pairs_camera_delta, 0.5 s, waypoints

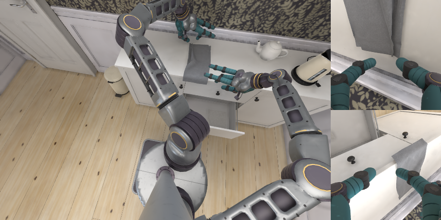R 401 -186 953, -43 -11 90, -77 -48 -42, 50, tips 0 -40 232, 37 164 207, 0 38 234, -37 159 211. L 222 -587 1086, 44 17 88, -90 0 45, 51, tips 0 41 232, 37 -164 207, 0 -38 234, -37 -162 209. Camera 1740, 0 -37 -93

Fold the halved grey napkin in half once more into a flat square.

R: position x=-71 y=-12 z=+76 rotation rx=+3.5 ry=-13.8 rz=+5.4 grip=+1 thumb thumb_x=+0 thumb_y=-1 thumb_z=+0 index index_x=+0 index_y=+0 index_z=+0 middle middle_x=+0 middle_y=+0 middle_z=+0 ring ring_x=+0 ring_y=+7 ring_z=-6 | L: position x=+2 y=-3 z=-8 rotation rx=-0.1 ry=+0.1 rz=+0.0 grip=-1 thumb thumb_x=+0 thumb_y=+0 thumb_z=+0 index index_x=+0 index_y=+0 index_z=+0 middle middle_x=+0 middle_y=-1 middle_z=+0 ring ring_x=+0 ring_y=-2 ring_z=-2
